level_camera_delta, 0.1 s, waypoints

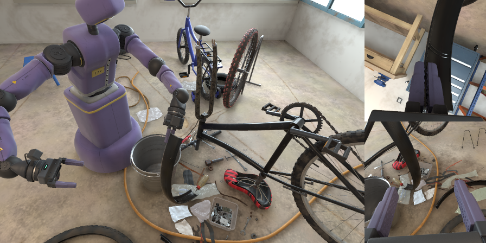R -316 568 355, 96 26 6, 7 0 -100, 68. L -32 570 507, -24 59 -77, 94 33 -4, 3. Camera 1158, 2 68 73, 100 -3 0

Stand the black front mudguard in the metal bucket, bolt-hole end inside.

R500501500500501501500 L504500503498500500498
